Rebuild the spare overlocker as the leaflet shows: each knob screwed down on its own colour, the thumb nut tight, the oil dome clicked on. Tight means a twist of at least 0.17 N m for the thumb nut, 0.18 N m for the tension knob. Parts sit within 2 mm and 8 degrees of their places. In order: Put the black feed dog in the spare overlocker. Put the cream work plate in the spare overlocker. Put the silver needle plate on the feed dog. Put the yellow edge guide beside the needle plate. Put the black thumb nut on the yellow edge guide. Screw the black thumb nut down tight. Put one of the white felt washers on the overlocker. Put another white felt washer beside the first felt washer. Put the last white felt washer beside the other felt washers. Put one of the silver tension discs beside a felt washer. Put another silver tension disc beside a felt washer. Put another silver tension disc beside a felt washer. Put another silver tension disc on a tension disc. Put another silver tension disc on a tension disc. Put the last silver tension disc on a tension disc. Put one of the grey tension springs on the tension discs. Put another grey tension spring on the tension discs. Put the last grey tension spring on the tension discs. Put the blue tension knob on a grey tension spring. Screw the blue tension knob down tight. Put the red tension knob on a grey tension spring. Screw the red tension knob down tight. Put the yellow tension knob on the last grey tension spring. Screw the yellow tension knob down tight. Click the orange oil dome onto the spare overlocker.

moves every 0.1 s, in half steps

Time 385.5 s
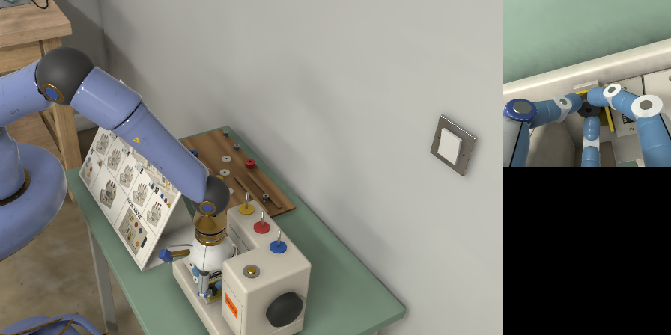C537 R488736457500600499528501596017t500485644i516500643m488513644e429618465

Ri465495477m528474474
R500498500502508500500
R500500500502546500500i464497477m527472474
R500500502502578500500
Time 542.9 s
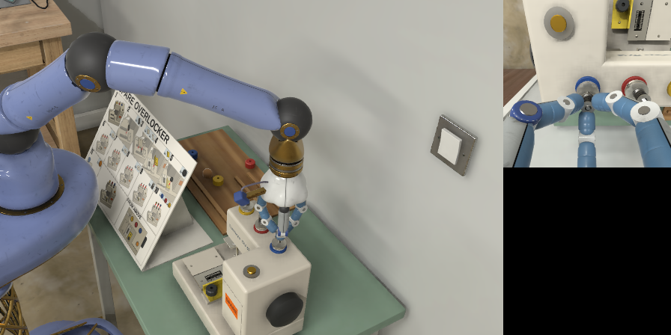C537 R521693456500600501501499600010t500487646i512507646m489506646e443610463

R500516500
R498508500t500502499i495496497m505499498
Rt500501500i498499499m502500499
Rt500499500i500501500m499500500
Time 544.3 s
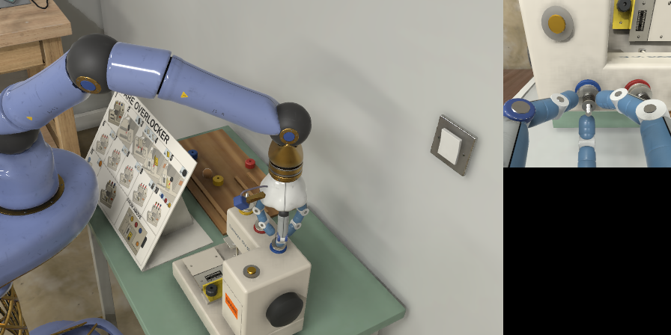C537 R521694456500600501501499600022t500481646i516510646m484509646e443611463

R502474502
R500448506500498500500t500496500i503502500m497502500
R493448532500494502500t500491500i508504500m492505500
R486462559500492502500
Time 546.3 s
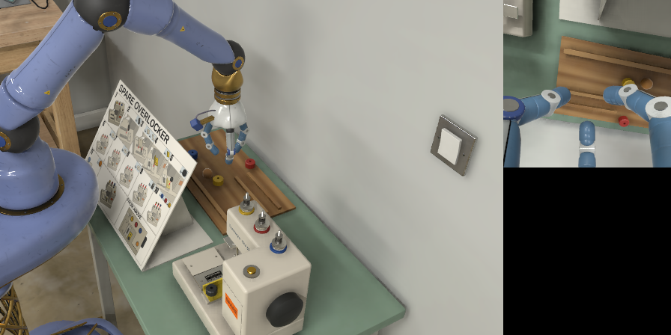C537 R492707540500600500480500598040t500472646i524514646m476514646e440599497

R461540587500496500500
R461542585500496500500
R459542586502494500500
R461542589
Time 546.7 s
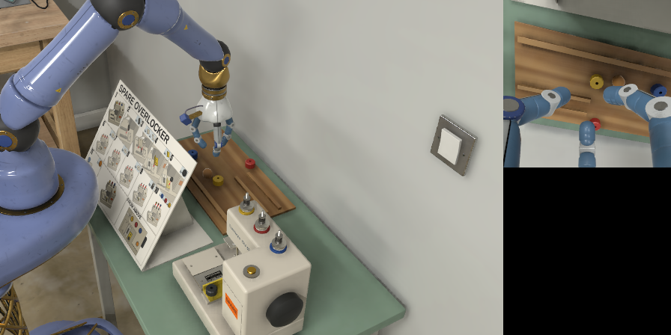C537 R484716560499600500477500597040t500472646i524514646m476514646e444604509

R461542589500496500500
R461542589500496500500e514536561
R463544587502494500500
R463548587502494498500
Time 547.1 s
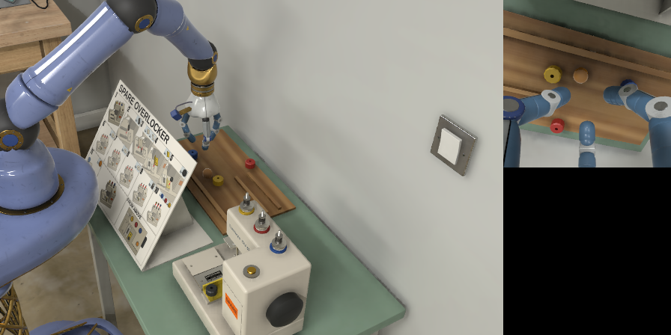C537 R475726579499600499473500596040t500472646i524514646m476514646e447612523

R463558579500496498500
R463564569500496500500
R476566547502496500500
R487560526502496498500
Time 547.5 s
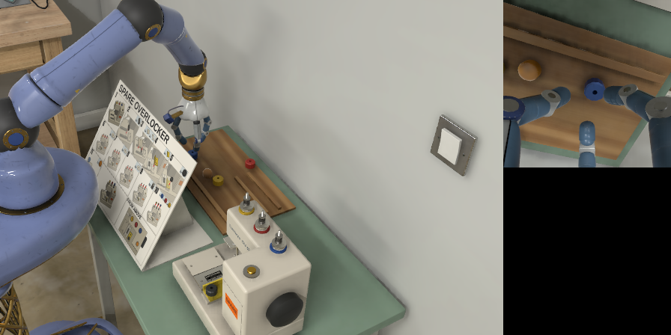C537 R468740594499600499470501595040t500472646i524514646m476514646e448624537

R496536510
hold
R500500500
hold
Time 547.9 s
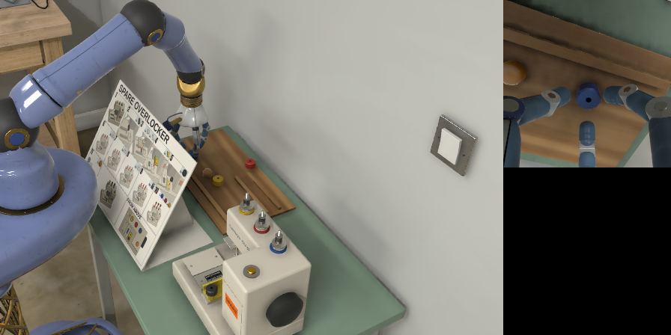C537 R468745596500600499469500595040t500472646i524514646m476514646e448627540

hold
R500508500
R500516500
R498520500
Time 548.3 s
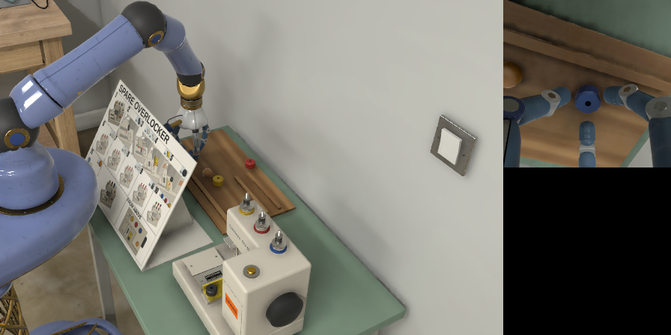C537 R468747596500600499469500595040t500472646i524514646m476514646e449628540

R498516500
R500510500
R500506500
R500504500
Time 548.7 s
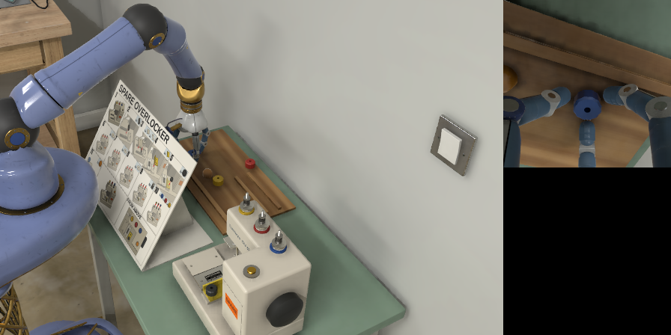C537 R467749596500600499469500595040t500472646i524514646m476514646e449630541

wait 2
Rt500501500i498499500m502499500
Rt500504500i496498500m504498500
hold
Rt500504501i496498500m504498500
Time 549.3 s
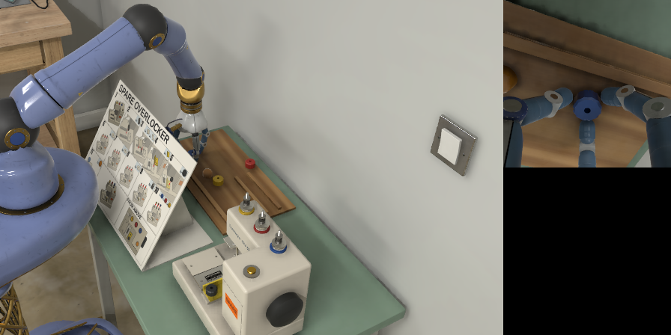C537 R467750596500600499469500595034t500475646i522512646m478513647e449630541

Rt500504501i496498500m504497500
Rt500504500i496498500m504497500
Rt500505500i496498500m504497500
Rt500501500i500500499m504498500
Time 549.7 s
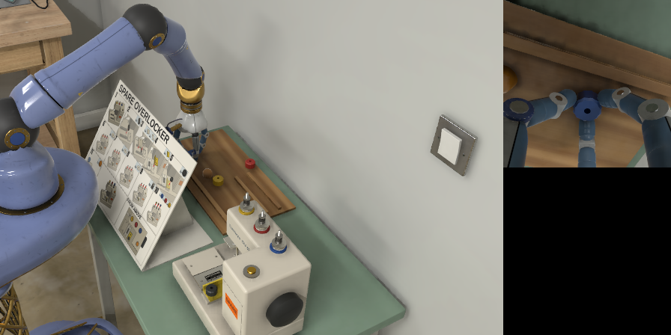C537 R467750596500600499469500595026t500479647i518511647m482510647e449630541

Rt500503498i497498498m503498498
Rt500506497i492495496m507496496
Rt500508497i490494496m509495495
Rt500506498i492495497m507496497
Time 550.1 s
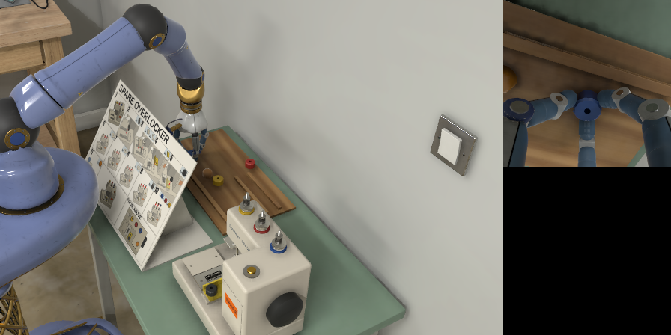C537 R467750596500600499469500595024t500480646i518510646m483510646e449630541

hold
hold
R500498500
R500492500t500507497
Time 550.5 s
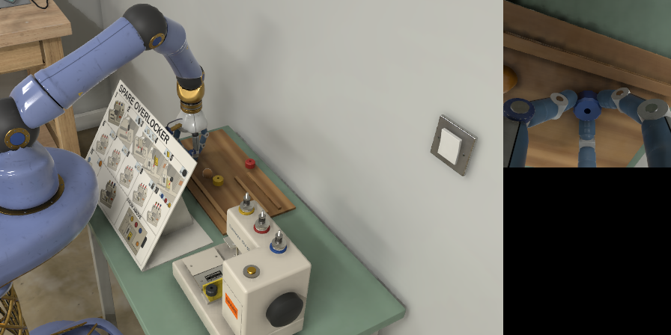C537 R467749596500600499469500595024t500480646i518510646m483510646e449630541

R500486500i492495496m508496496
R498480500
R498476500i491494496m508495496
R500474500
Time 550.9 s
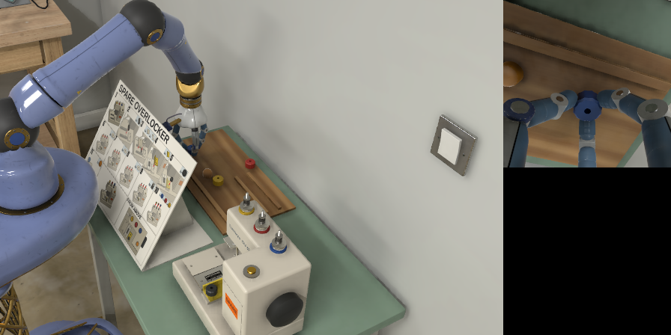C537 R467745596500600500469500595023t500480646i517510646m483510646e448627540

R502478500t500507497m508495496
R502486500
Rt500508497m509495496
hold
Ri490493496
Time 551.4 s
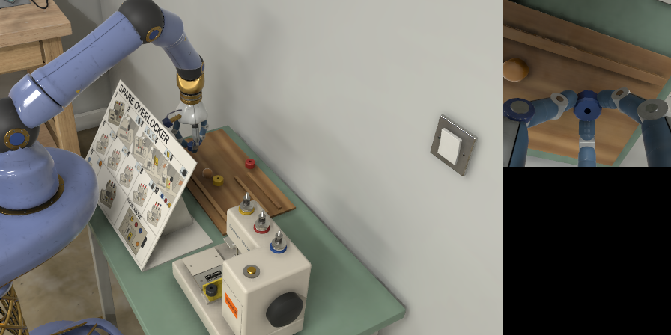C537 R467742596500600499469500595023t500480646i517510646m483510646e448625539

R500498496i490493495
R511484470500496500500
R524468443500490500500m510494495
R533460425500488502500
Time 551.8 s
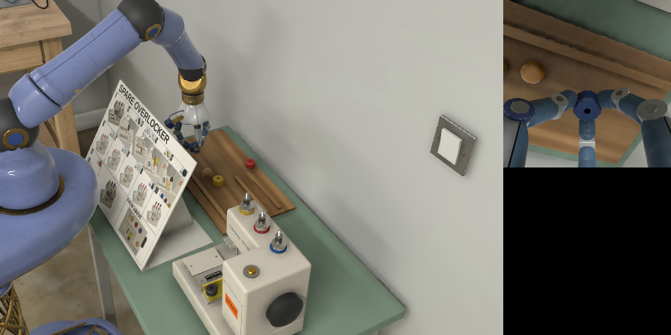C537 R470739589500600500466500594023t500480646i517510646m483509646e448621534

R535458417500486502500
R537456413500486500500e509462422
R539454411498486500500
R537454411498488502500
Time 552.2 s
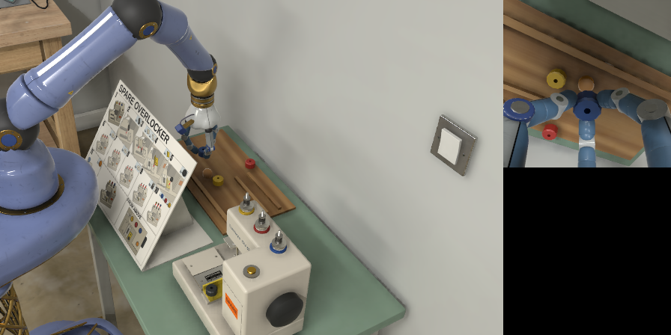C537 R478729570500600500456500590023t500480646i517510646m483509646e450612517

R533454413500488502500
R529452413500486500500
R531452413498486500500
R535450413498486502500
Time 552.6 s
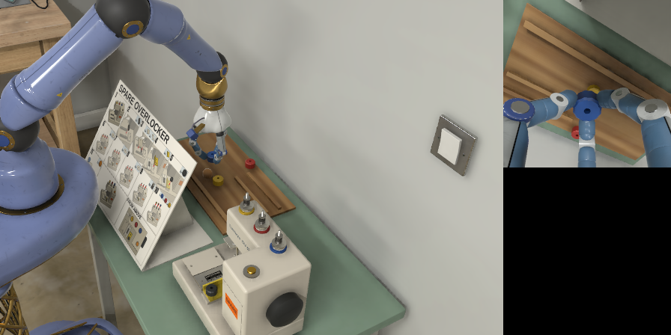C537 R485719551500600500447500585023t500480646i517510646m483509646e446605502

R539450411498486502500
R540450409500486500500
R537450411500488500500
R536448409498488500500
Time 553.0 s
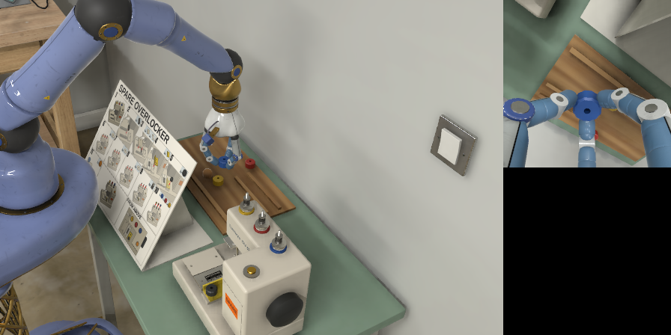C537 R493708531500600500439500579023t500480647i517510646m483509646e441600488

R535448411498486500500
R537452413498486500500e484498451
R539454417500486500500t500509496m509495496e490502456
R539454415500486502500e491504462
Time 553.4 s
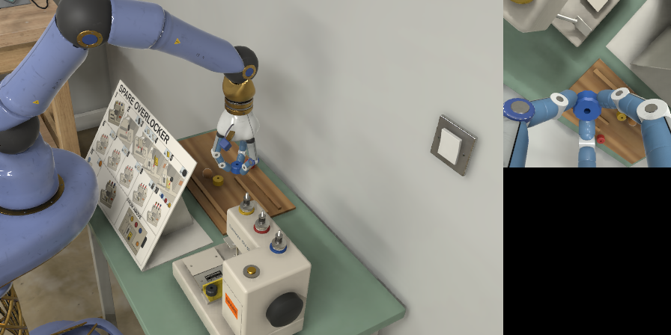C537 R501697512500600500431500572023t500480646i517510646m483509646e436599478

R539454413498488502500
R541454414498488500500
R539456411500486500500
R536458409500484500500
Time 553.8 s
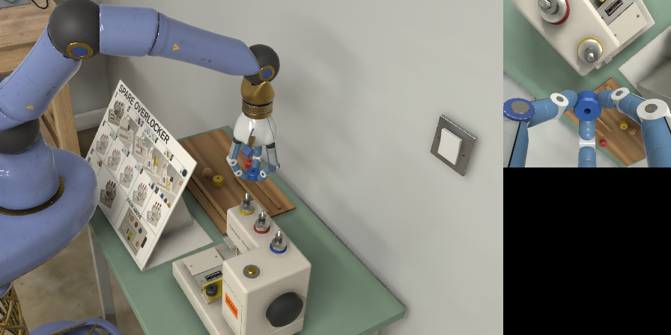C537 R510686492499600500424500564023t500480646i517510646m483510646e435600471

R532462409498484500500
R532470405498484500500
R532478401498484500500
R530492403500482500500
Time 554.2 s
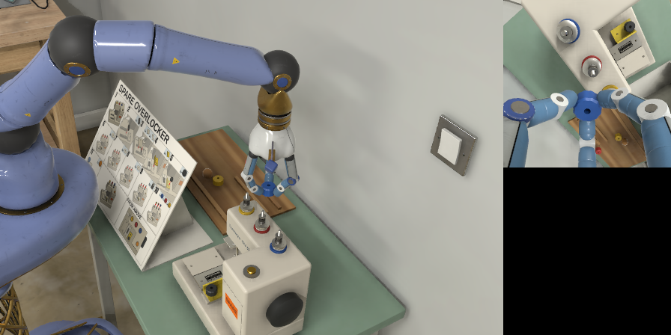C537 R517679471499600499416500554023t500480646i517510646m483510646e437605464

R527510413500480498500
R520530439498484498500
R513540464498488500500
R507528486
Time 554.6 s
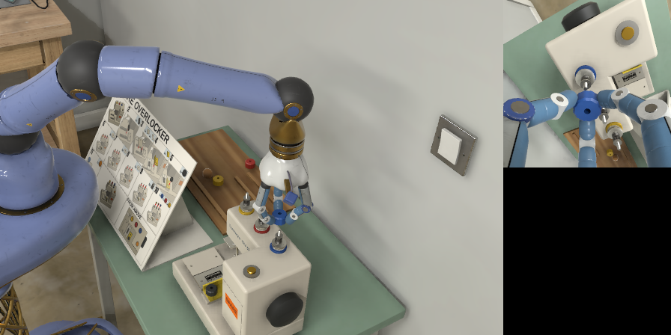C537 R521685457499600500410500543023t500480646i517510646m484510646e441612458

hold
hold
hold
R500504498
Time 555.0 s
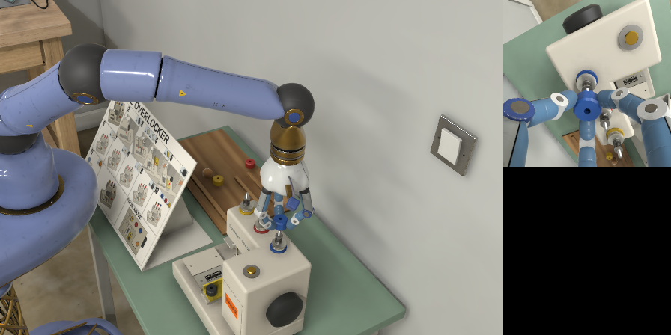C537 R521686456500600499410500543023t500480646i517510646m484510646e441613458

R500508496
hold
hold
hold
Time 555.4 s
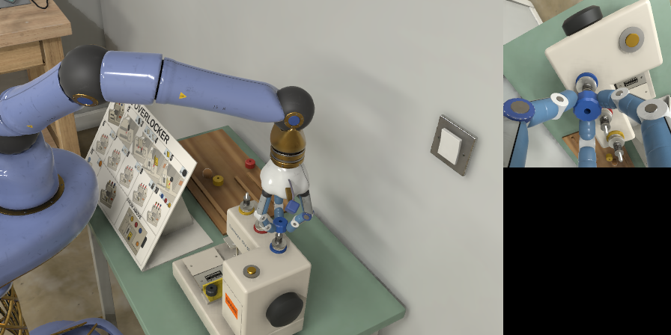C537 R521687456500600499410500543023t500480646i517510646m484510646e441613457

R500502502
R500504502
R500506502
R498510500e498504492
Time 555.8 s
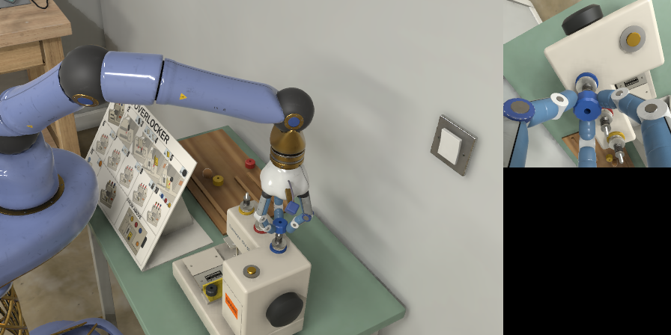C537 R521688456500600499410500543023t500480646i517510646m484510646e441613457

R498512500e498506490
R500510500
R500506500
hold
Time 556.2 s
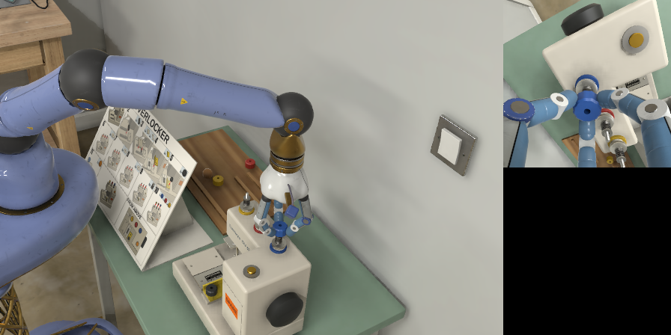C537 R521690456500600499410500543023t500480646i517510646m483509646e441614456

hold
R500500500500544500500
R500500500500588500500
R498500500500600500500
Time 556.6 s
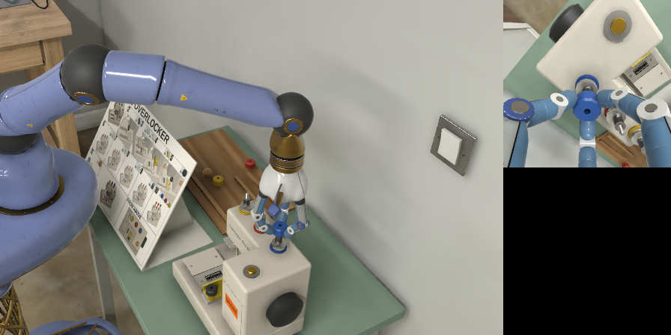C537 R521690456499600499435500576023t500480646i517509646m484510646e442613458

R498500498500602500500i490493495m508493496
R498500498500602500500
R498500500500604500500
R498500500500604500500
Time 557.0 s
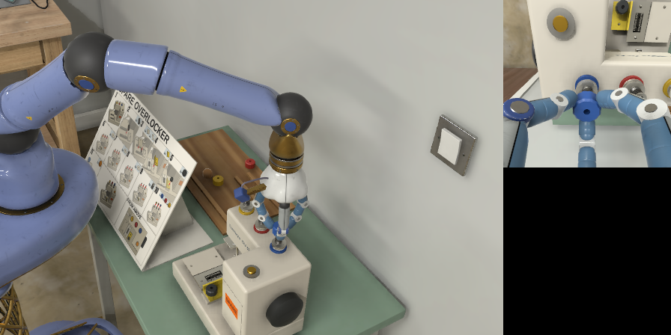C537 R521690457499600500508500600023t500480646i517509646m483510646e442610463

R498502500500602500500e503494516
R498502500500602500500
R500500500500604502500
R500500500500604502500
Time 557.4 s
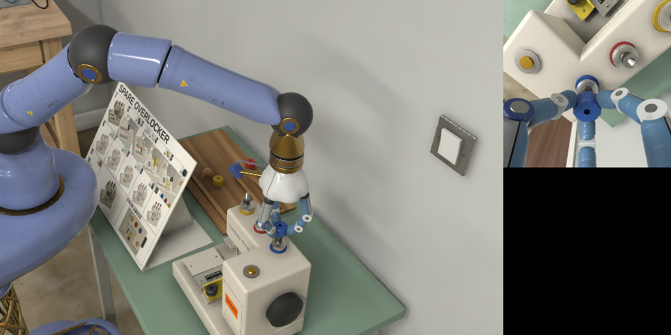C537 R521690457499600500577501564023t500480646i517509646m483510646e443609467

R498500500500602500500
R498500500500602500500
R500500500500602500500
R500500500500602500500e503496514
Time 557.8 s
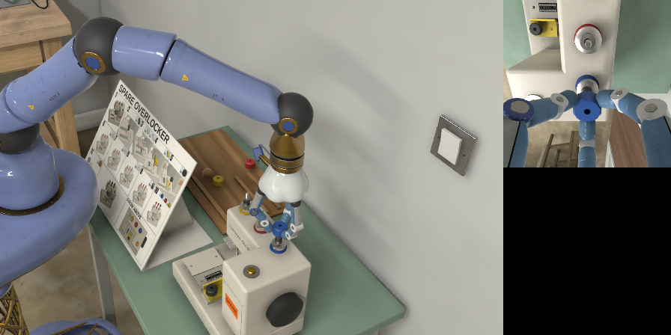C537 R522690457500600501600500491023t500480646i517509646m483510646e444608472

R500500500500602500500
R500500500500602500500
R500500500500604500500
R500500502500604500500i490495495m508492495
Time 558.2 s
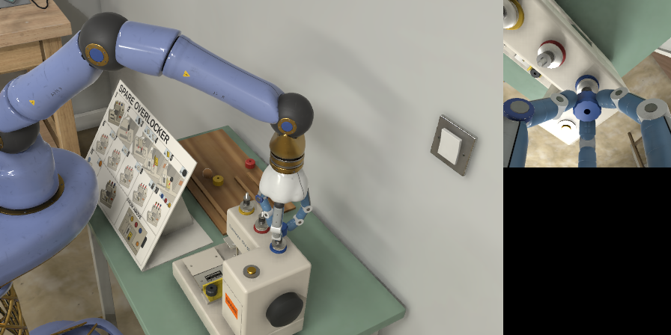C537 R522690457500600501564501423023t500480646i517509646m483510646e446607476

R500500502500602500500
R500500500500602500500
R500500500500602500500
R500500500498602500500e501500516
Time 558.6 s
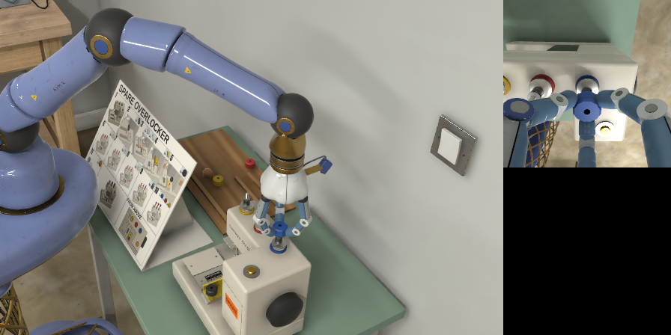C537 R522690456501600501491501400023t500480646i517510646m483510646e447607480

R500500502498604500500
R498500502500602500500
R498500502500602500500
R500500500500602500500
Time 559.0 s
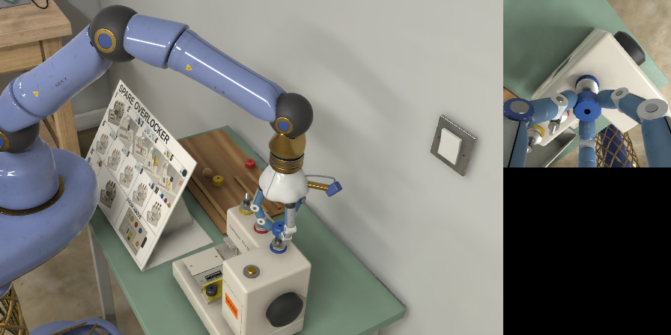C537 R522690456501600500423500436023t500480646i517510646m483510646e448608484

R500500500500596500500
R500500500500560500500
hold
R500500500498502500500
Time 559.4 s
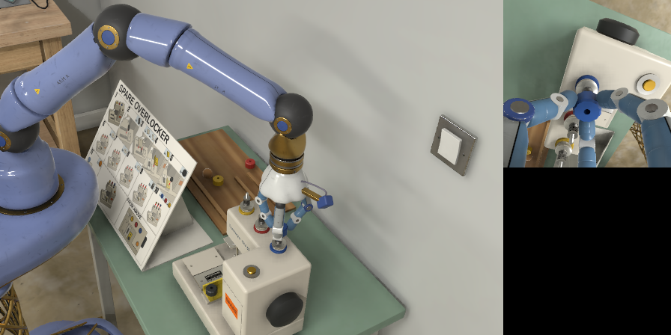C537 R522690456501600499405501467023t500480646i517510646m483510646e449608487

hold
hold
Rt500506498i492496497m506494497
R500502500502494500500t500502499i497499499m502498499
R500502500500456500500t500499500i501500500m499500500
